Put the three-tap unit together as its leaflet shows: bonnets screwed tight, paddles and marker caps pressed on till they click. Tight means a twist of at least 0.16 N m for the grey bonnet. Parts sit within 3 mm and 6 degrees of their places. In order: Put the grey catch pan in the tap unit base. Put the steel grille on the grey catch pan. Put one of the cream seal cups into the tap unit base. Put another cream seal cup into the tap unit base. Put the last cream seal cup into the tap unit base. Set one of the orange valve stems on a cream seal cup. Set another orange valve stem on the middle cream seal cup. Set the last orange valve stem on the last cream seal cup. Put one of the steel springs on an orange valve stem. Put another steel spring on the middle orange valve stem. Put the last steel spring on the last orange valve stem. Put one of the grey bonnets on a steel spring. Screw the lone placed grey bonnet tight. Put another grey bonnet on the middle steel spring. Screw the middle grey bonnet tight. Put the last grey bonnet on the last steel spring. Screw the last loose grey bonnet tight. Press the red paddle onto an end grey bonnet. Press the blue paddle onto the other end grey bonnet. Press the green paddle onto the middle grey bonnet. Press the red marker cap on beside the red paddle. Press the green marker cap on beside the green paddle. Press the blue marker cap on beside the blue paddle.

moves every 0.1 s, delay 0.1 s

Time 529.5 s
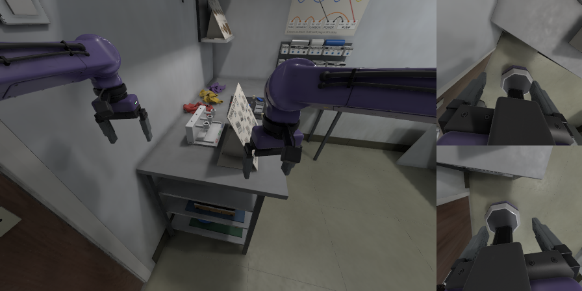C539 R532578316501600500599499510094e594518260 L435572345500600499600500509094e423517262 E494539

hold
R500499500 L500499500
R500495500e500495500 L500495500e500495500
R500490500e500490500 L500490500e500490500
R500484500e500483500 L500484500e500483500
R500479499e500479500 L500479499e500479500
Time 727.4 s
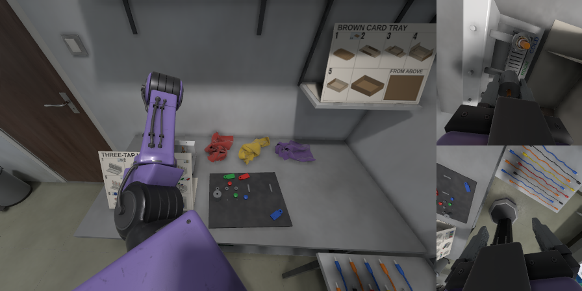C546 R593576246500600499559499419094e576516163 L432664400499600500493500400040e464550348 E553545

L501499500500543500500
L501499500500522500500
L501499500500509500506
L500499500500503500504
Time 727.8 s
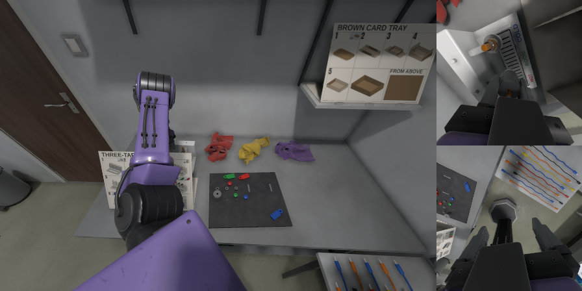C546 R593576246500600499559499419094e577516163 L433664400499600500441500419041e460549348 E553545

L500499500
L500499500500501500500
hold
hold
L500499500500511500500
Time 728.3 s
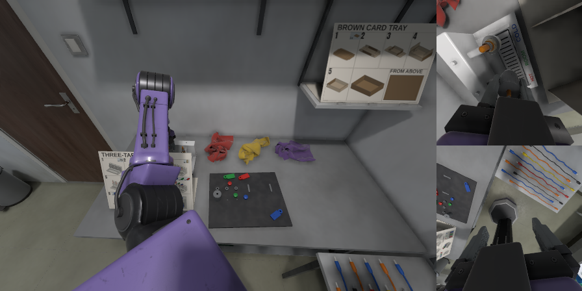C546 R593576246500600499559499419094e576516163 L433664400499600500440500420040e460549348 E553545

L500500500500519500500
L500500500500518500500
hold
hold
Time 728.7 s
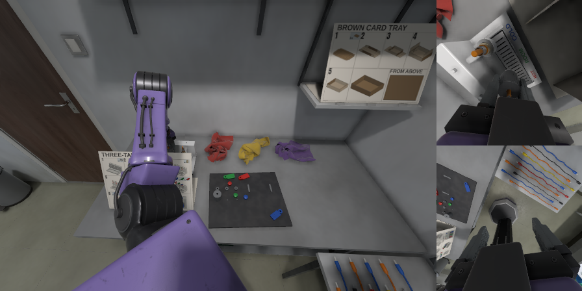C546 R593576246500600500559499419094e577516164 L433664400499600500427500431041e458549347 E553545

hold
L500500500500502500515
hold
hold
hold
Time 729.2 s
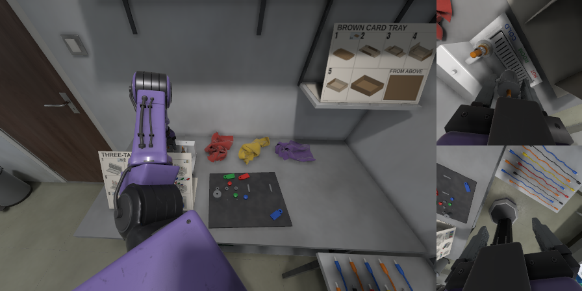C546 R593576246500600499559499419094e576516163 L433664400500600500427500432055e458549347 E553545

L500497500
L500486500
L502471500500499500500
L506454499500495500500
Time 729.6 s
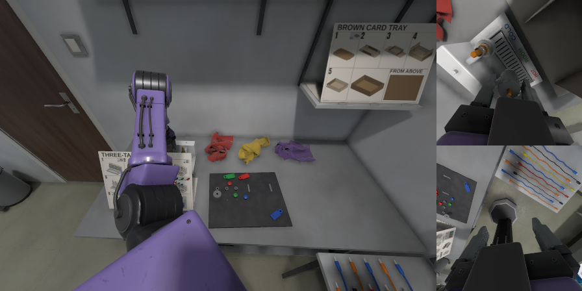C546 R593576246500600499559499419094e576516163 L433663400499600500426500433055e458548347 E553545

L513444496500488500504
L530451491500474500500e536466481
L549466487499462500500e549474483
L563484488499456500500e557485486
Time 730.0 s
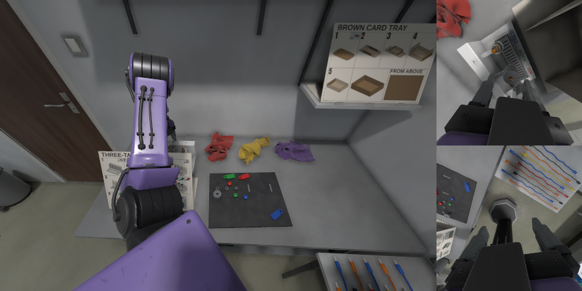C546 R593576246500600499559499419094e577516164 L438645399500600501437501423059e465536341 E553545

L571495491499455500500e557494487
L573502494499457500500e556502488
L574505496499458499500e553507487
L574507498499459499500e550511487
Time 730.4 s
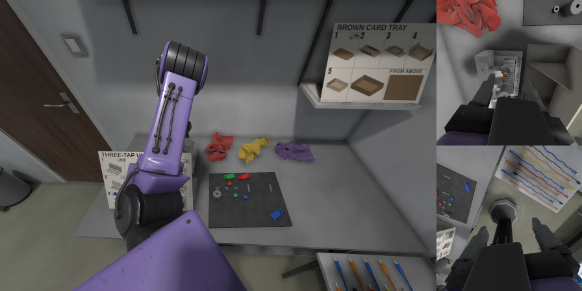C546 R593576246500600499559499419094e576515163 L461641395499600501486500401059e485532335 E553545

L574509498500459499500e547515487
L574509497500459500500e545516485
L573510496500459499500e542518483
L570512493500457499500
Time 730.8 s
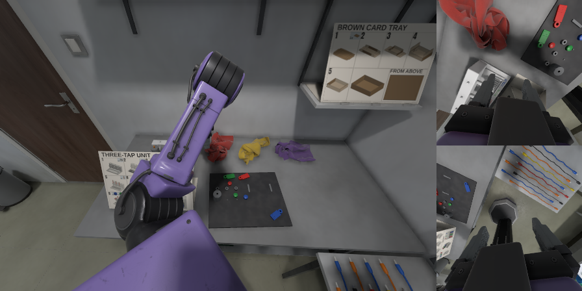C546 R593576246500600499559499419094e576516163 L491644394499600500543501410059e507538328 E553545

L567516489500455499500
L562519484500452499500
L555522478500450499500e532521479
L542525469500447499500
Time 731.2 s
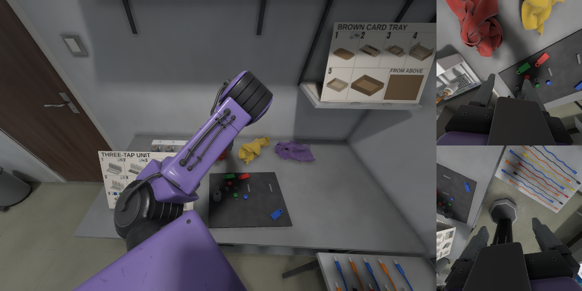C546 R593576246500600499559499419094e576515163 L512649390499600500581500441059e516543323 E553545

L527527460500446500500
L506528451500448500500
L488528445500452499500
L473527442500458499500e500488489
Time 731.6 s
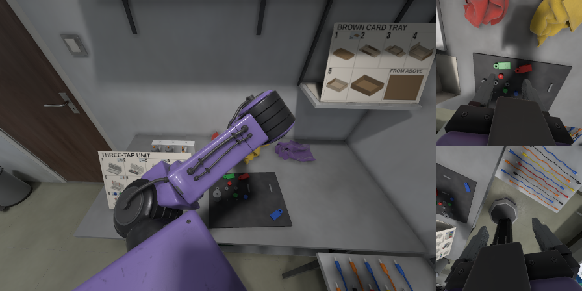C546 R593576246500600499559499419094e576515163 L523659376500600500600500504059e525548314 E553545

L465527441500464500500e495487497
L458527444499470500500e490489507
L456527448499474500500e487494517
L462527458499480500500e486501523
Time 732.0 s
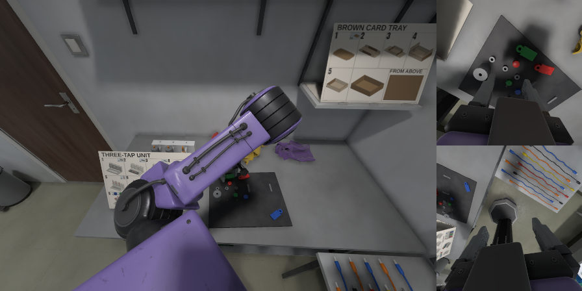C546 R593576246500600499559499419094e576516164 L512669355501600500587499550059e525544312 E553545

L472524470500487501500
L484517483500493501500
hold
hold
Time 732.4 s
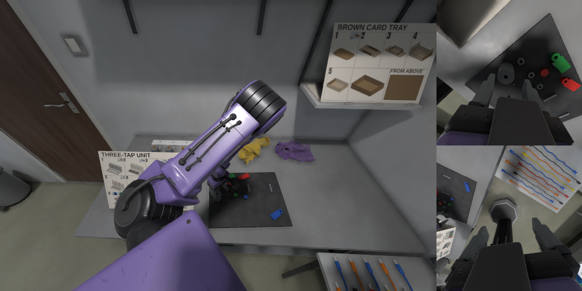C546 R593576246500600499559499419094e577515163 L500678343500600500575500567059e521546319 E553545

hold
hold
L497511500
L495522499
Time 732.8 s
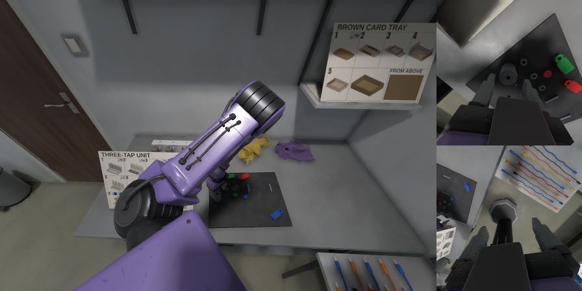C546 R593576246500600500559499419094e576516164 L500678343500600500574500567059e521546319 E553545

L496527499
L499523500
L501516500
L501509500
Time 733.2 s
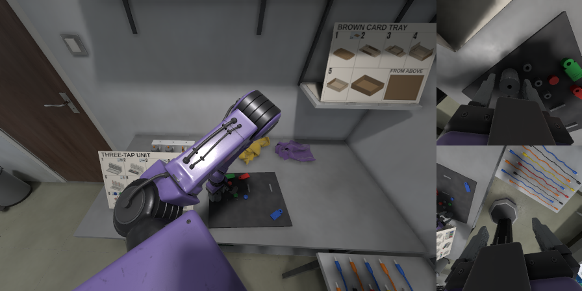C546 R593576246500600499559499419094e576515163 L499686342500600500575500567059e522553323 E553545

L500504500
hold
hold
hold
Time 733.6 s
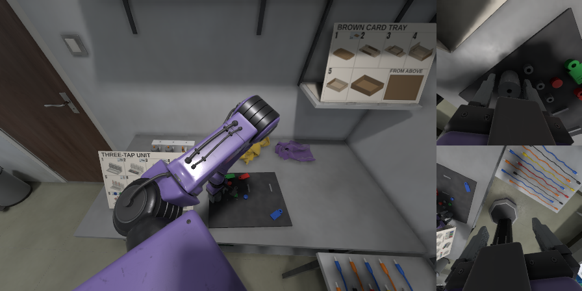C546 R593576246500600500559499419094e576516164 L499689343500600500575500567059e522556324 E553545

L500500500500500499473
hold
hold
hold
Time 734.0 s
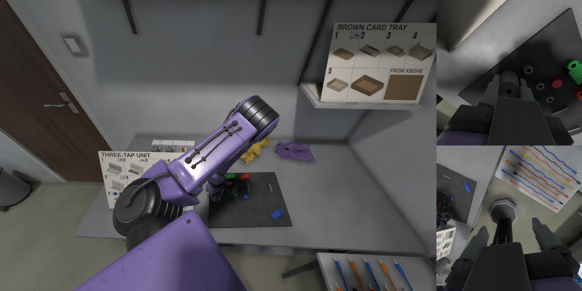C546 R593576246500600499559499419094e576516163 L499689343501600500574499567040e522556324 E553545

hold
hold
L502486504500499500490
L504471511500496500500e491471496
L510458526500490500500e491464490
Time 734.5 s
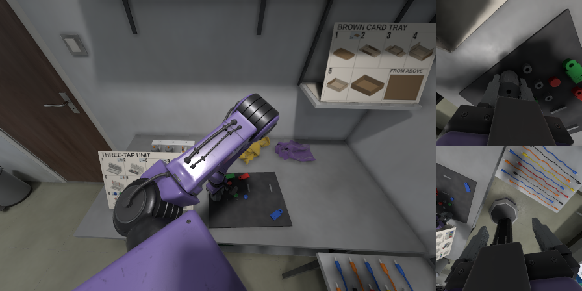C546 R593576246500600499559499419094e576516163 L499686343501600500574499567040e522555324 E553545

L514454540500484500500e499472482
L517454554500478501500e506485481
L516457562499474501500e508496486
L512460566499471501500e504503497
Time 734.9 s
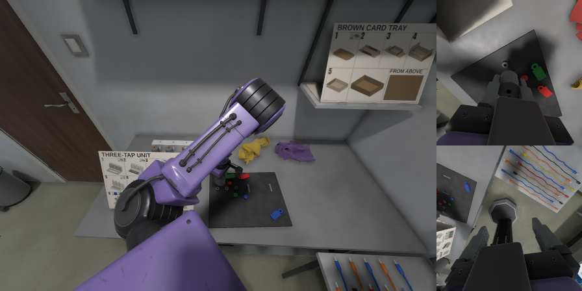C546 R593576246500600500559499419094e577516164 L505670359501600500558499581040e521544319 E553545

L507462566500468500500e498507508
L498462565500464500500e492506515
L488462563501460500500e487506521
L474464556501457500500e482504524
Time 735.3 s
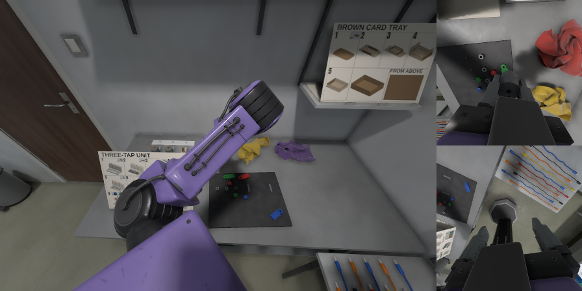C546 R593576246500600500559499419094e576516163 L507656382501600499521500598040e520546320 E553545

L463466547501456500500e479501524
L449472535500456500500e476499523
L439477524500457500500
L430485513500459500500
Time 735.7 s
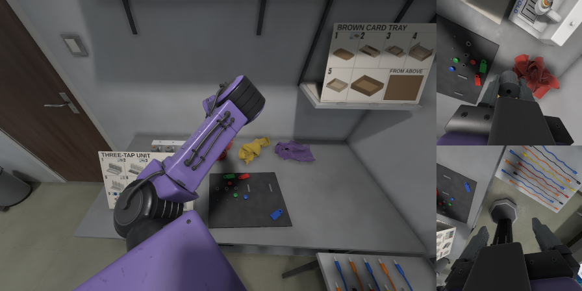C546 R593576246500600500559499419094e576516163 L490644400501600500460500592040e510546331 E553545

L426491504501462500500
L425498497500466501500e473500518
L428504492500471501500e474504517
L442513491500478501500
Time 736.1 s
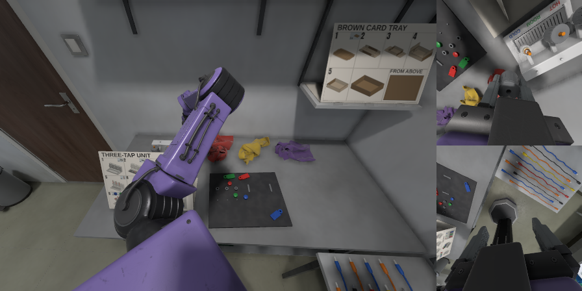C546 R593576246500600500559499419094e577516163 L467642401501600500428500569040e503545336 E553545

L459520492500485501500
L479516495500492501500
L492508498
hold
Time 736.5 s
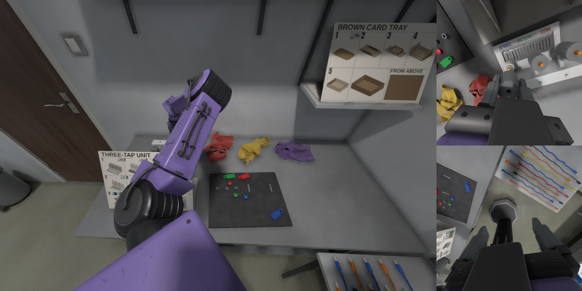C546 R593576246500600499559499419094e577516163 L453647398500600500416500555040e496548341 E553545

hold
hold
L500506500
L500512500
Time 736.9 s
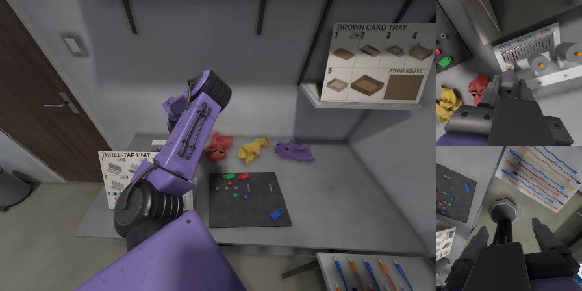C546 R593576246500600500559499419094e576516164 L453647398500600500416500555040e495548342 E553545

L500518500
L500520499
L500519499
L500516500
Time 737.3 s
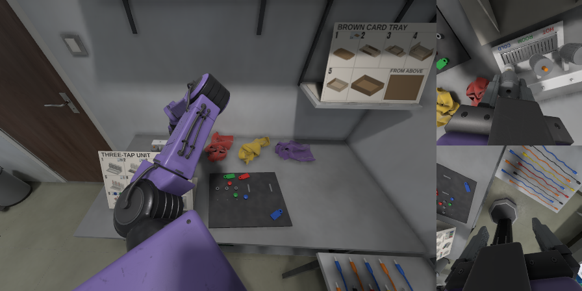C546 R593576246500600499559499419094e576515163 L453655398500600500416500555040e494552344 E553545

L499512500
L499509499
L500505499e502505501
L500503499
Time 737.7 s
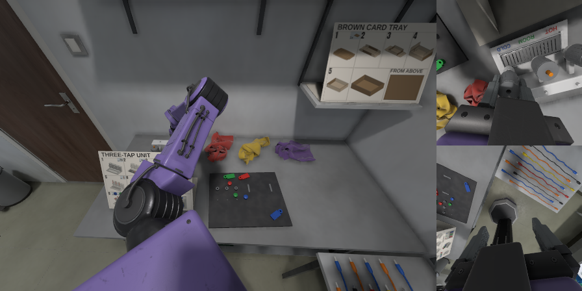C546 R593576246500600499559499419094e576516163 L453658398500600500416500555040e494554344 E553545

hold
hold
hold
L500505500
L500510500
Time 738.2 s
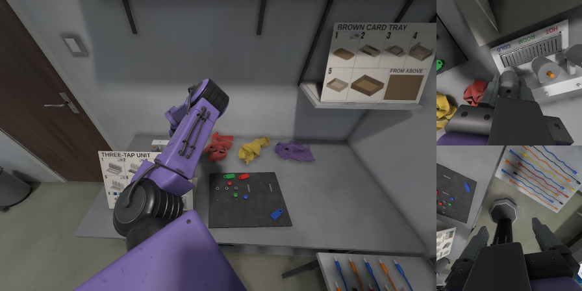C546 R593576246500600499559499419094e576515163 L453659398500600500416500555040e494555345 E553545

L500512500
L501510500
hold
L500505500500502500500
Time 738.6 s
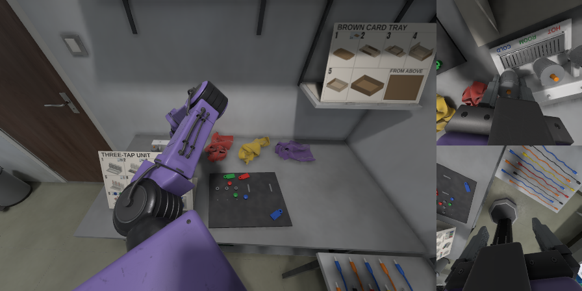C546 R593576246500600500559500419094e576516164 L453662398500600500416500555040e493557346 E553545

L500504500500514500500
L499504500500529500500
L500504500500545500500e497499501
L500504500500557500500e496498501
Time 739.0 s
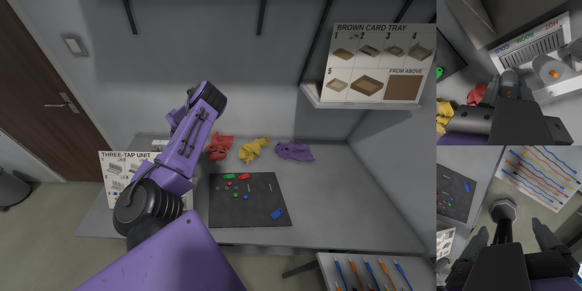C546 R593576246500600500559500419094e576516164 L453662398500600500430500572040e493556346 E553545

L500504500500563500500e495497501
L501504500500566500500e493495501
L501504500500566500500e493495501
L501504499500567500500e492495501
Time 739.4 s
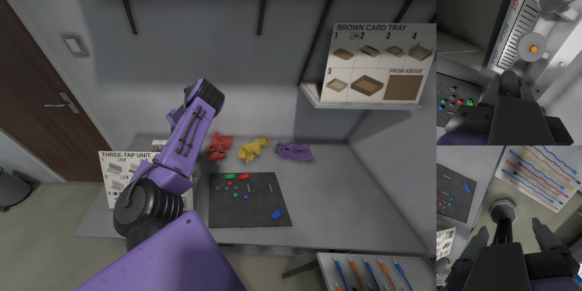C546 R593576246500600500559500419094e576516164 L452662398500600500490500600040e491555346 E553545

L501503499500566500500e492495501
L501503499500566500500
L501503499500566500500
L501503499499567500500e488494501
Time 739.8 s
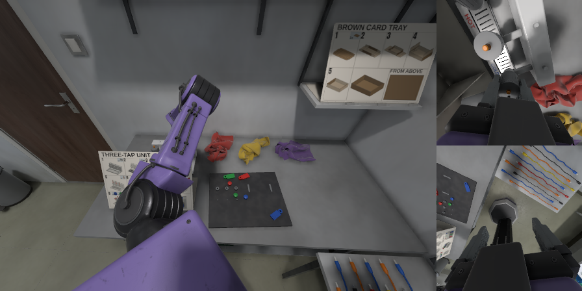C546 R593576246500600500559499419094e576516164 L452662398500600500566500575040e488552346 E553545

L501503498499567500500
L501503498500567500500
L501503498499566500500e486493501
L501503497500566500500
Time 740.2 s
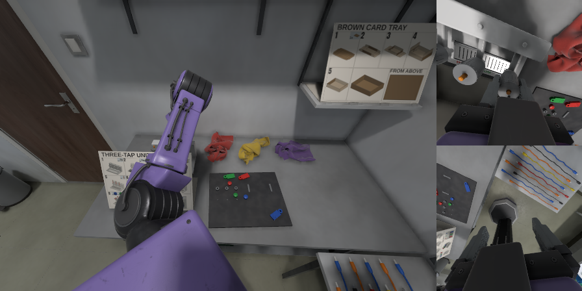C546 R593576246500600500559499419094e576515164 L452662399500600500600500491040e482549346 E553545

L500503497500566500500
L500503497500567500500e483494500
L500503498500567500500
L500502498500566500500
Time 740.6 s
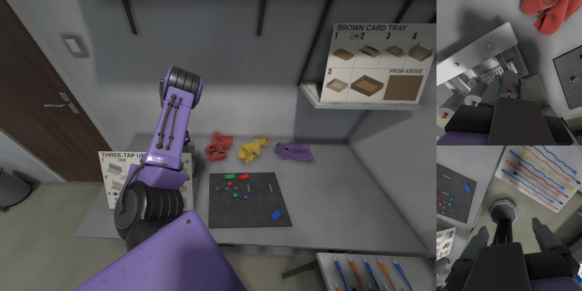C546 R593576246500600499559499419094e576516163 L452662399500600500569500428040e477547346 E553545

L499502498500566500500
L499502498500566500500
L499502498500566500500
L499502498500563500500e480497498
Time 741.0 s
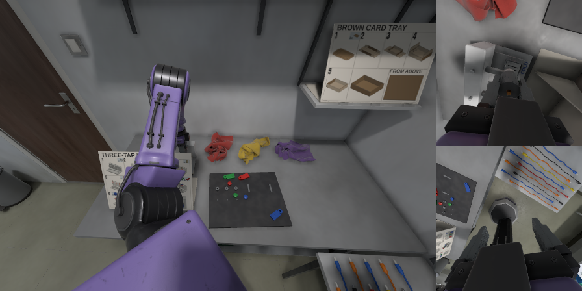C546 R593576246500600500559499419094e576516163 L453662399500600500494500400040e470545346 E553545

L499502499500544500500
hold
hold
hold
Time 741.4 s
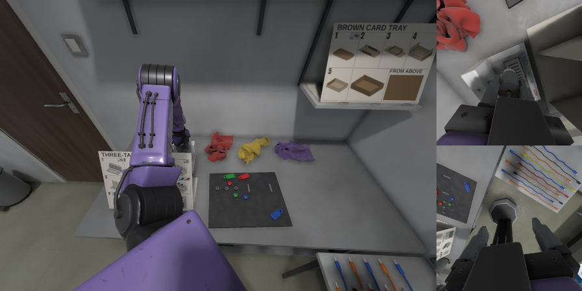C546 R593576246500600500559499419094e576516164 L453662399500600500440500420040e464544346 E553545

L499502499500501500500
hold
hold
L499502499500500500515
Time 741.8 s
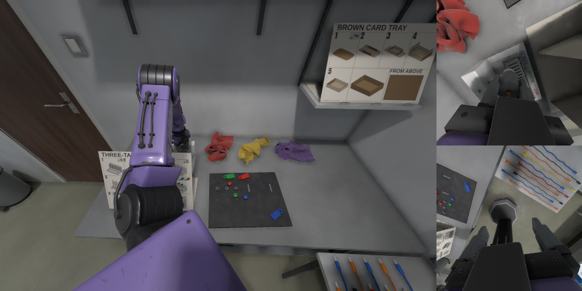C546 R593576246500600500559499419094e576516164 L453662399500600500439500421040e464544346 E553545

L499502499500500500511
hold
hold
L500499500500498500500
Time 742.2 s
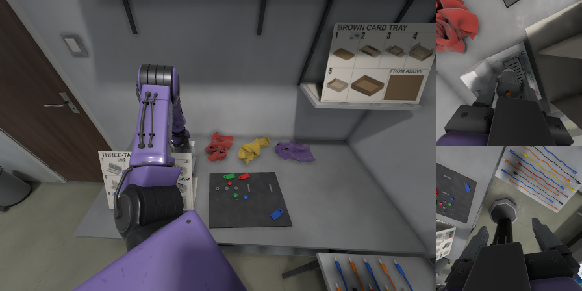C546 R593576246500600499559499419094e577516163 L453663398500600500439500421051e464544346 E553545

L500499500500486500500
L500500500500472500500
L500500500500455500500
L500500500500444501500
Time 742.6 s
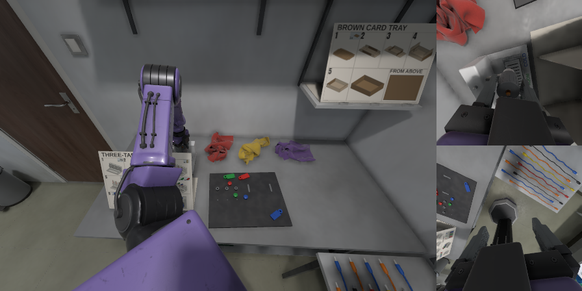C546 R593576246500600499559499419094e576516163 L452663398500600500466500406051e467544346 E553545

L500499500500437501500
L501500500500435500500e524506501
L500500500500435500500
L500500500500435500500
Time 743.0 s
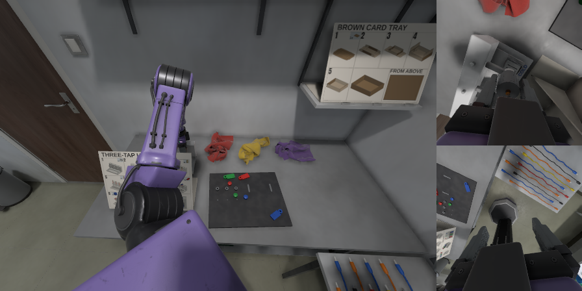C546 R593576246500600499559499419094e576515163 L452663398500600500534500406051e473545346 E553545

L500500500500435500500
L500500500500434500500e519509501
L500499500500435500500
L500499500500435500500
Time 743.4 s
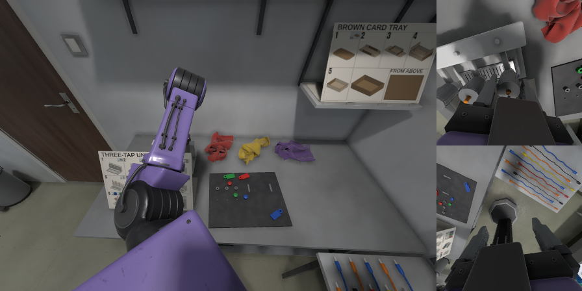C546 R593576246500600499559499419094e576516163 L452663398500600499592500462051e480548346 E553545

L500500500500435500500
L500500500500434500500e514509500
L500500500500434500500
L500500500500435500500
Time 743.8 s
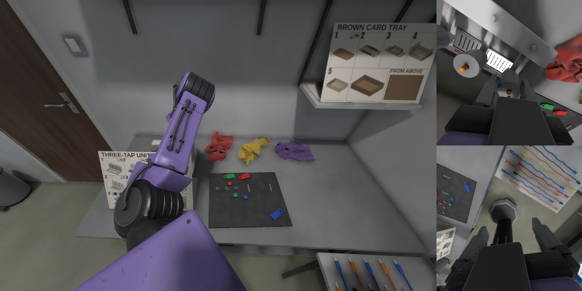C546 R593576246500600499559499419094e576516163 L452663398500600499591500542051e486551346 E553545

L500499500500435500500e511507499
L500499500500435500500
L500499500501434500500
L500500500501434500500e509507499
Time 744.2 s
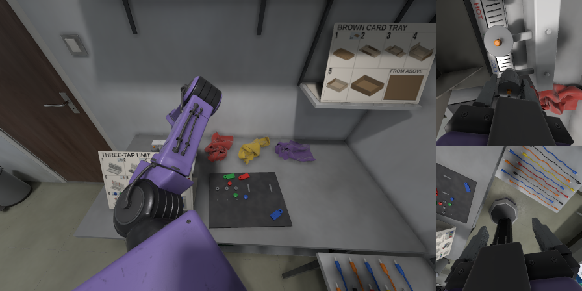C546 R593576246500600499559499419094e576516163 L453662398500600500531500595051e490554346 E553545

L499500500500435500500
L500500500500435500500
L500500500500435500500e506506500
L500500500500438500500
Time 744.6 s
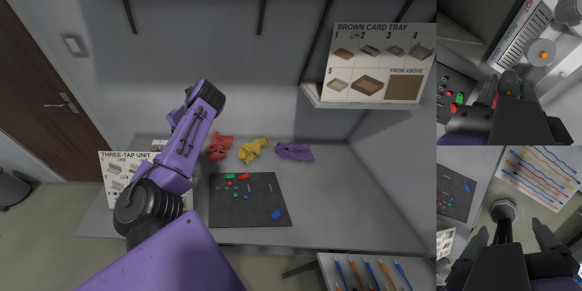C546 R593576246500600499559499419094e576515163 L453662398500600500443500582051e493556346 E553545

L500500500500457500500
L500500500500479500481
hold
hold
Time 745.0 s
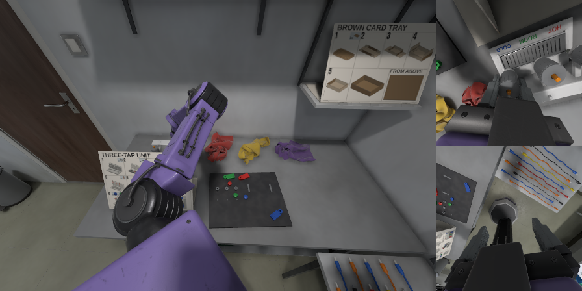C546 R593576246500600499559499419094e576516163 L453663398500600500416500555040e494557346 E553545

hold
L500500500500502500500
L500500500500514500500
L500500500500529500500e499499500
L500500500500545500500
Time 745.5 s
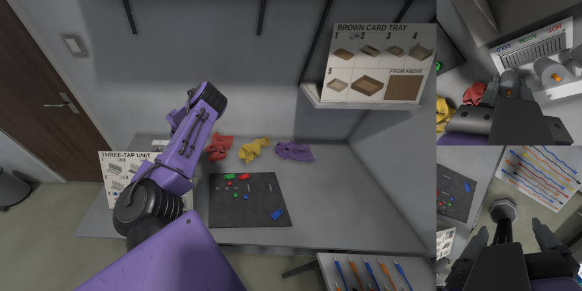C546 R593576246500600499559499419094e576516163 L453663398500600500422500563040e493557346 E553545

L500500500500556500500e499497499
L500500499500563500500
L500500499500565500500
L500500499500566500500e493493500
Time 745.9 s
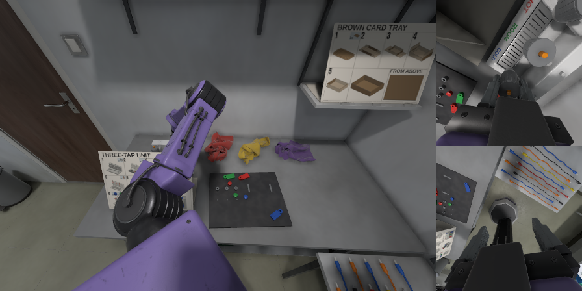C546 R593576246500600499559499419094e576516163 L453663398500600500481500598040e491555346 E553545

L500500499500566500500
L500500499500566500500e493495501
L500500499500565500500
L500500500500565500500
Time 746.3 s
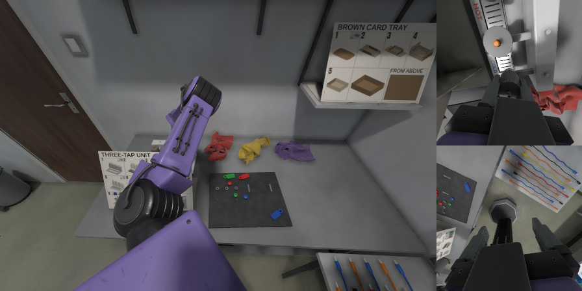C546 R593576246500600499559499419094e576515163 L452663398500600500559500581040e489553346 E553545

L500500500500565500500e489493501
L500500500500566500500
L500500500500566500500
L500500500500566500500e486492500
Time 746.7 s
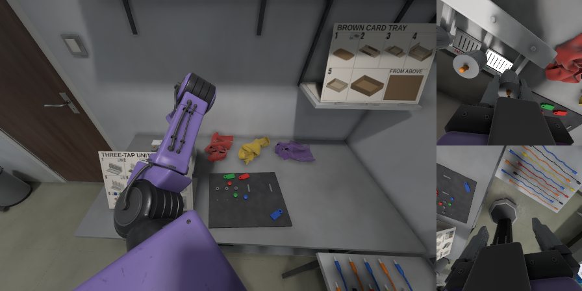C546 R593576246500600499559499419094e576516163 L452663398500600500598500522040e486551346 E553545

L500500499500566500500
L500500499500565500500
L500500500500565500500
L500500500499565500500e483495500
